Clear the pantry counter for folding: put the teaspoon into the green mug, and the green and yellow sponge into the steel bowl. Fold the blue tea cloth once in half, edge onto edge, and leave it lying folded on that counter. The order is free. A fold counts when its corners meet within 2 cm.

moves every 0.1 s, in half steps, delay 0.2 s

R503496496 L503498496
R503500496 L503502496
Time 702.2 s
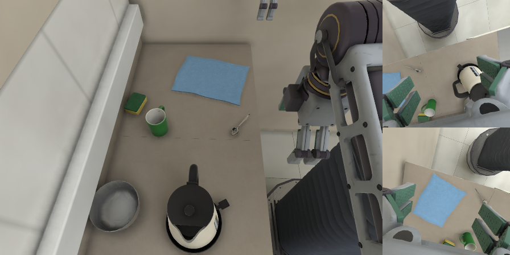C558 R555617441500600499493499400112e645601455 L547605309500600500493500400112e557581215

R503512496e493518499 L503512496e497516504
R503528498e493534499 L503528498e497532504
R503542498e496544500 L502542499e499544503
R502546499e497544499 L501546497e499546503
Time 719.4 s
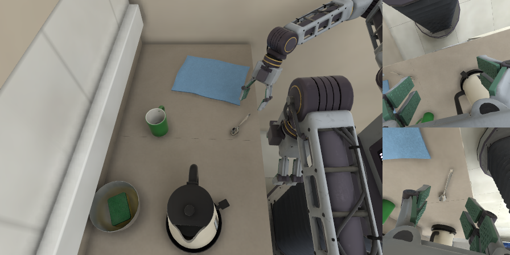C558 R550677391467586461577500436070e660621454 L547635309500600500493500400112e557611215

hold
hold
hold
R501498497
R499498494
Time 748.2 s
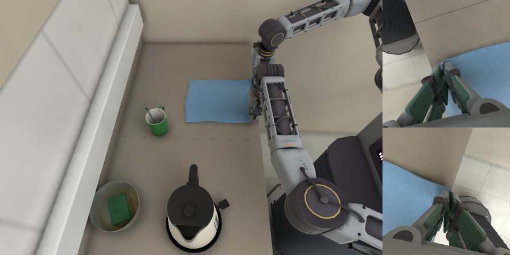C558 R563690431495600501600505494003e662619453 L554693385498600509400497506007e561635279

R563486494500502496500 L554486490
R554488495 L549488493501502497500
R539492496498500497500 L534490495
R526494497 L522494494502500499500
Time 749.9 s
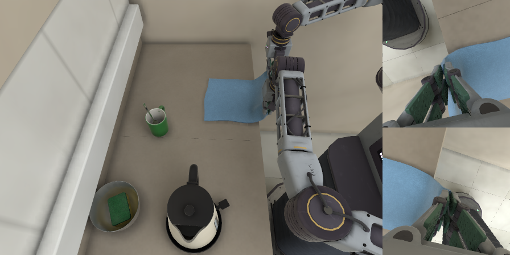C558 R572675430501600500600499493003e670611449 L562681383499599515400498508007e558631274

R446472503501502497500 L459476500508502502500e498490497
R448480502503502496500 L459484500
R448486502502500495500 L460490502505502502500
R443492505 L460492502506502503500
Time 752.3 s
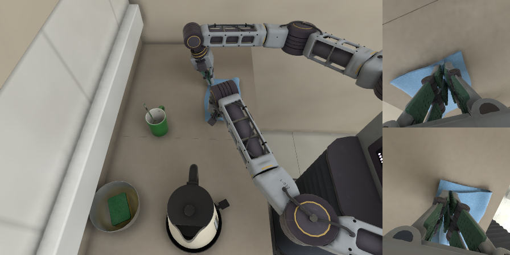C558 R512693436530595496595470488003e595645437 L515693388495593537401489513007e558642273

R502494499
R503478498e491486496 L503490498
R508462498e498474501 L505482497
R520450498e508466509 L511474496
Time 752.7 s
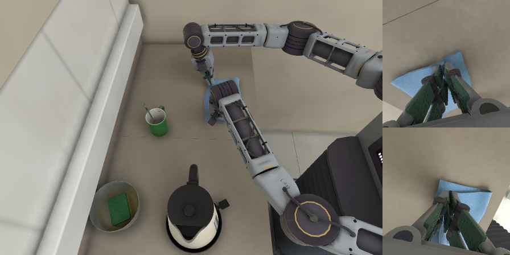C558 R512693436530595496594470488003e595645437 L515693388495593537401489513007e558642273

R532446496e518468515 L518468495
R543444494500500504500 L525464495497500499500
R552442494500502509500 L532462496494500497500
R561442493502502515500 L539460496493500495500
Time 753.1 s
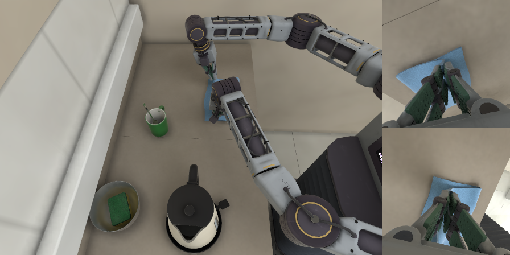C558 R515684436530595497595470488003e599639440 L516689387495593537401489513007e558640272

R562442492502500520500 L543456494493500495500
R561442491501500522500 L544452493491500496500
R560442492500500521500 L544450493491500496500e507468517
R560450492502500520500 L544456493490500494500e509470516
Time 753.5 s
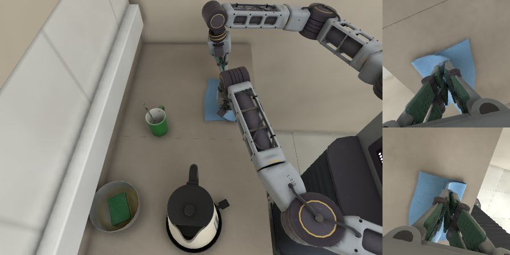C558 R527672435518598498597482487003e614636448 L524681387497595532401493513007e558635273

R558462493503500517500 L544466493490500494500e510478513
R553480493501500513500 L547480494493500495500
R551500492499500507500 L546498492493500495500
R538510495500500504500 L534508495
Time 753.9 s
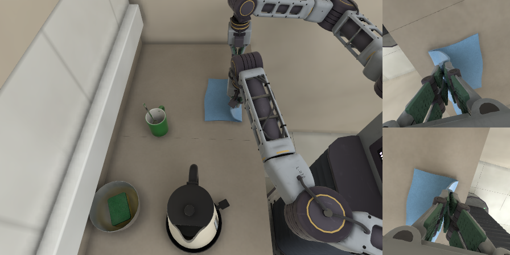C558 R539662433503600500599497487003e631632453 L533672386500597526401497513007e558629274

R525518495 L523518496
R512512498 L511512496
R505502497
L503496496
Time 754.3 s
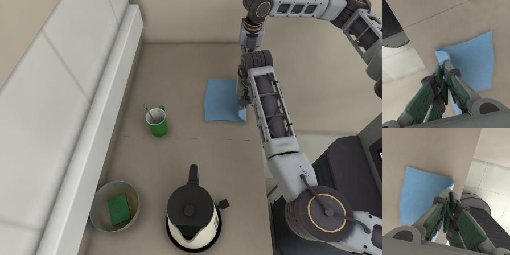C558 R547665433499600500599501487003e642632455 L541674386502597523401499513007e558630274

hold
hold
hold
hold
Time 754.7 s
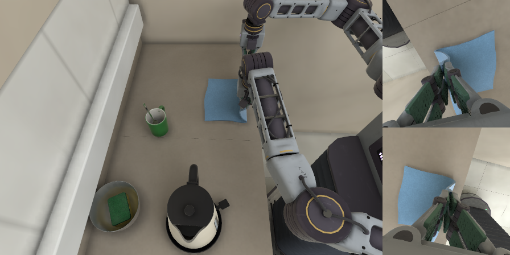C558 R547665432500600500599500487003e643632455 L541675385503597523401500513007e558630274

hold
R499498498 L501498497
R490504499 L492502498
R477514499500500500500 L481510499
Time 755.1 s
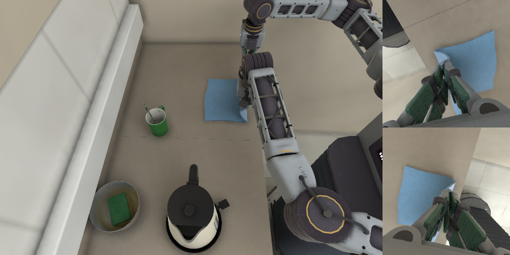C558 R548665432500600500599500487003e643632455 L541675385503597523401500513007e558630274

R465524499499500494500 L473516501503500501500
R458530503500500488500 L469522502504500503500
R454536503498500485500 L466524501506500503500
R454536503498500485500 L468526500506500503500
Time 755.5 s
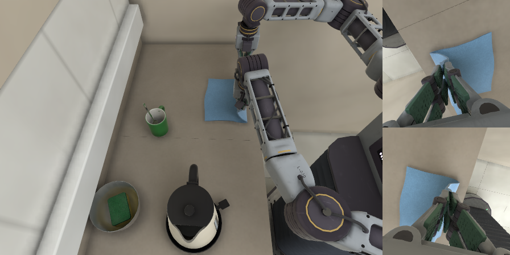C558 R543669433502600500599498487003e637633454 L537677386502597523401499513007e558632275

R455536502500500484500 L468526500506500503500
R455536502499500482500 L469526502506500503500
R455538502499500482500e422510471 L468526500506500503500
R456538504499500482500 L468526500506500503500e504514507
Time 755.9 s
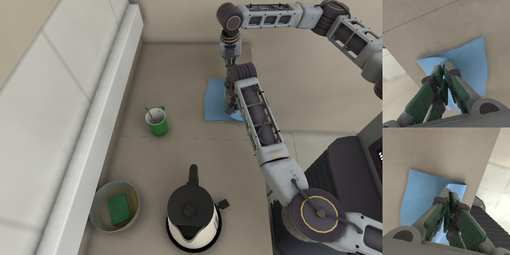C558 R532677434514599498598486487003e622637451 L529683387501596527401497513007e558636275

R458534503500500484500 L470526501506500503500e505512509
R460532502498500485500 L473520501506500503500e506512510
R467528503501500490500 L481518499505500502500e505512509
R475524500502500495500 L485514497
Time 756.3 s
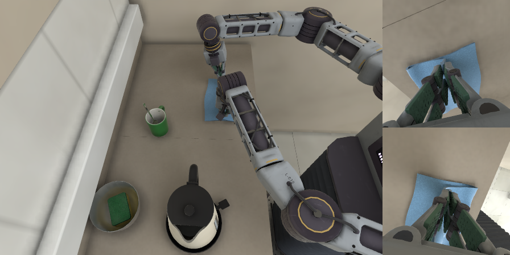C558 R522686435528596496595472487003e607639444 L522690387499595531401494513007e559639275

R482516501 L489508497504500503500
R488510500 L492504498
R495504498
L501498497
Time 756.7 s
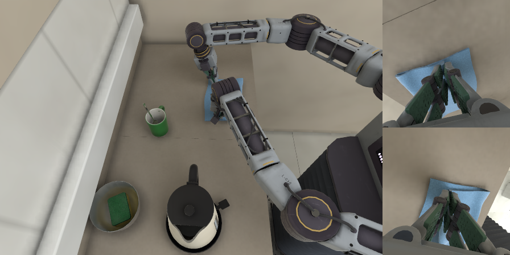C558 R516692436534594495593466487003e598641439 L518694388498594534401493513007e559641275

hold
hold
R497500499 L498498497
R491502500 L494500497
R488504500 L494500497
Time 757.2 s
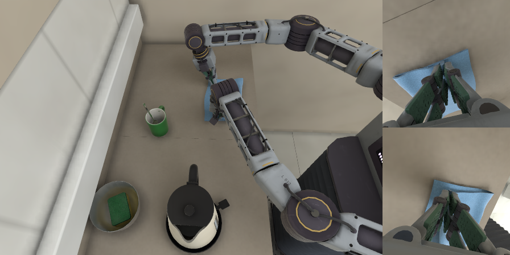C558 R515693436533594496593466487003e597641438 L517694388498594535401493513007e559641275

R488502500 L495498498500500500510
R492500502 L499494498
R497496504 L505492497500500500520
L509490495
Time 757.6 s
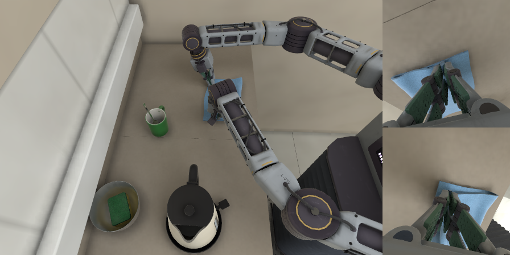C558 R512695437534594495593466487003e594641436 L515695388498594535401493513009e560641277

L509488495501500502510
L504480495
L499468494500500500505
L494454494
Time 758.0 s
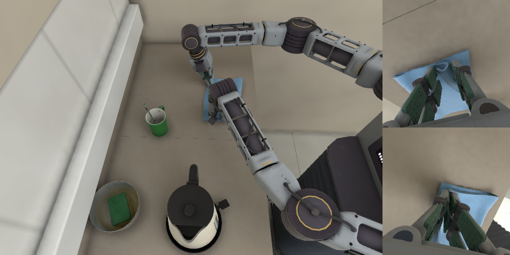C558 R511695437533594496593466487003e593641436 L516693388498594535401493513036e559641276

L493448492
L496452493
L501462493
L503478496
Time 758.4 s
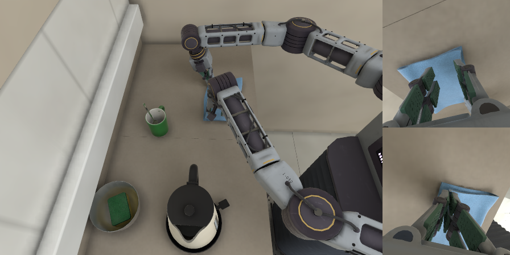C558 R511695437533594496593466487003e593641435 L514685387498594535401493513041e559637276

L503490496
hold
hold
R497498499 L511478482
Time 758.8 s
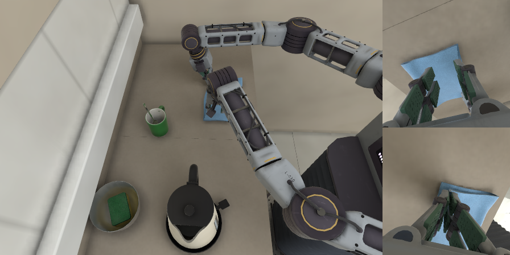C558 R511695437533594496593466487003e593641435 L514681387498594535401493513041e559635276

R494498501500498500514 L520458466e484484468
R494496501500498500511 L525448454500500500500e482476455
R495494498500500500520 L532446450497500499500
R495494498 L541448442492500498500
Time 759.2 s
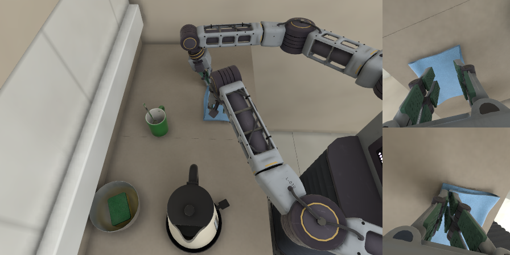C558 R510695438534594496593466488010e592641435 L517675383498594535401493513041e557634271

R493486499 L549446436489500497506
R497468499501500502500 L554448428488500495500
R502446499502500503506 L556450425486500496500
R512428505502500508500 L557448426486500496500e496468456
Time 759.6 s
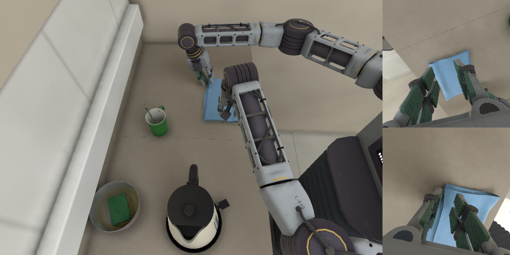C558 R508694438534594495593466488026e590641433 L525665370498596530401494513043e553628259

R525418511501500513507 L555452430486500496504
R536412514502500520500 L545462445488500495500
R541412516504500523508 L533474461491502496500
R539412517504500523500 L518484479
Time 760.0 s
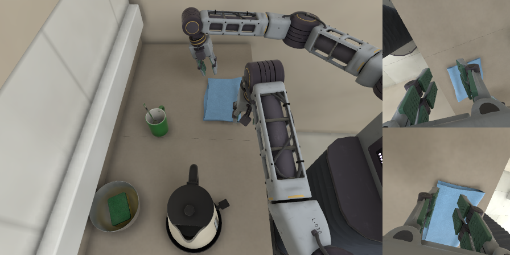C558 R511679440526596497596473487039e595637437 L536655355500598521401497513051e552622248

R537418516502500520503
R529436511500500516500 L501498497
R521452509500500512500
R511474503
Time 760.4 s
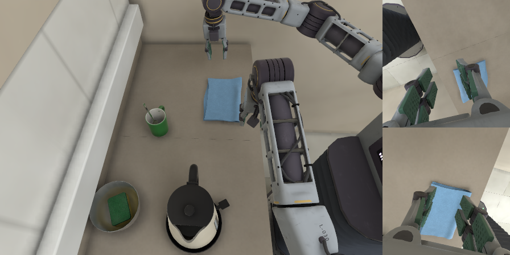C558 R519661444510599499599490487050e609633446 L539653352502598518401499513051e552621245

hold
hold
hold
hold
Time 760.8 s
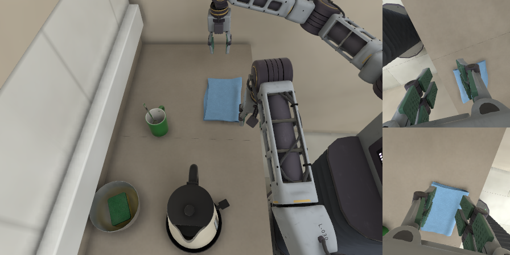C558 R521657445506600499599493487050e612632447 L539653352502598518401500514051e552621245

hold
hold
hold
hold
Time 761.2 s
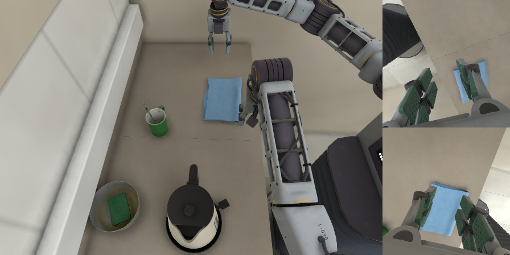C558 R521657445507600499599493487050e612632447 L539653352502598518401499514051e552621245

hold
hold
hold
hold
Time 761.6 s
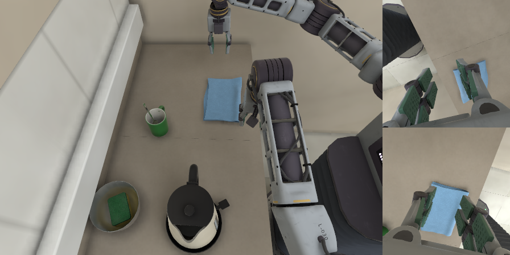C558 R521657445507600499599493487050e612632447 L539653352502598518401499514051e552621245

done
